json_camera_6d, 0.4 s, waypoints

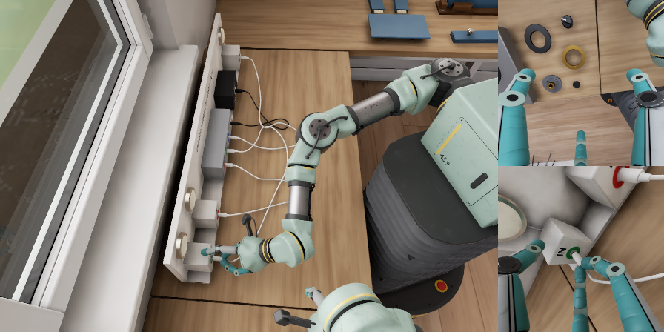R -68 256 923, -74 29 60, 67 42 61, 41, tips 0 -68 147, 9 4 146, -8 3 146. L 145 317 619, 4 51 86, -29 -82 50, 142, tips 0 82 147, 71 -41 147, -71 -41 147. Base. Camera 1690, -4 -51 -86
{"right": {"position": [-0.068, 0.256, 0.923], "rotation": [0.078, -0.858, 0.507, 0.666, 0.423, 0.614], "gripper": 0.041, "thumb": [0.000, -0.068, 0.147], "index": [0.009, 0.004, 0.146], "middle": [-0.008, 0.003, 0.146]}, "left": {"position": [0.145, 0.317, 0.619], "rotation": [-0.956, 0.270, -0.113, -0.289, -0.817, 0.500], "gripper": 0.142, "thumb": [0.000, 0.082, 0.147], "index": [0.071, -0.041, 0.147], "middle": [-0.071, -0.041, 0.147]}, "base": [0.000, 0.000, 0.000]}

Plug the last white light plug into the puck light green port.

{"right": {"position": [-0.075, 0.254, 0.924], "rotation": [0.084, -0.859, 0.505, 0.663, 0.427, 0.615], "gripper": 0.040, "thumb": [0.000, -0.068, 0.147], "index": [-0.006, -0.004, 0.137], "middle": [0.008, -0.004, 0.136]}, "left": {"position": [0.144, 0.317, 0.619], "rotation": [-0.956, 0.270, -0.113, -0.289, -0.816, 0.500], "gripper": 0.142, "thumb": [0.000, 0.082, 0.147], "index": [0.071, -0.041, 0.147], "middle": [-0.071, -0.041, 0.147]}, "base": [0.000, -0.001, -0.001]}
